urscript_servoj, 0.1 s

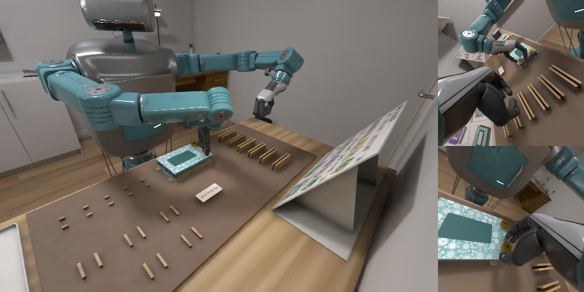R joints 101 0 -86 57 122 -93 -91, 492 46 864, -1 1 -100, -86 52 1, 34, tips 15 22 124, 24 71 125, 6 71 126. L joints 111 50 -88 76 125 -81 -64, 572 257 942, 0 0 -100, -1 100 0, 2, tips 18 -35 106, 18 -59 108, 6 -44 74. Torso joints 174. Base. Camera 932 -350 1230, -59 62 -52, 71 70 4
servoj([1.7633, 0.0022, -1.4924, 0.9893, 2.1307, -1.6178, -1.5928]) # right
rq_move(166) # right
set_thumb([0.015, 0.022, 0.124]) # right
set_index([0.024, 0.071, 0.125]) # right
set_middle([0.006, 0.071, 0.126]) # right
servoj([1.9446, 0.8776, -1.5301, 1.3201, 2.1843, -1.4210, -1.1177]) # left
rq_move(250) # left
set_thumb([0.018, -0.035, 0.106]) # left
set_index([0.018, -0.059, 0.108]) # left
set_middle([0.006, -0.044, 0.074]) # left
set_torso([0.174])
set_base([0.000, 0.000, 0.0000])

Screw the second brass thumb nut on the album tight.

servoj([1.7845, -0.1719, -1.5193, 0.7347, 2.0891, -1.8570, -1.9637]) # right
set_thumb([0.015, 0.023, 0.124]) # right
set_index([0.024, 0.070, 0.125]) # right
servoj([1.9436, 0.8762, -1.5304, 1.3191, 2.1845, -1.4199, -1.1177]) # left
set_index([0.018, -0.060, 0.108]) # left
